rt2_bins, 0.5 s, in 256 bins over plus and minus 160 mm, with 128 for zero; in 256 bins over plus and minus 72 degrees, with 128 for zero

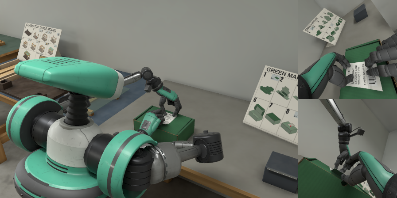R 537 -4 909, 92 -3 -40, 40 -1 92, 21, tips 16 25 125, 23 62 126, 6 62 125, -10 39 65, -22 40 58. L 628 -8 894, 1 -1 -100, -44 90 -1, 24, tips 18 -28 123, 23 -67 124, 6 -68 124, -10 -41 61, -21 -40 55. Base. Camera -417 -610 1629, 72 50 -48, 56 -83 -2

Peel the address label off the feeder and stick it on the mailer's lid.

0 126 128 128 128 128 128 218 127 130 127 128 128 128 128 128 128 128 128 129 129 127 129 128 128 128 128 128 128 174 128 129 128 128 127 128 128 128 128 128 128 129 128 129 130 128 128 128
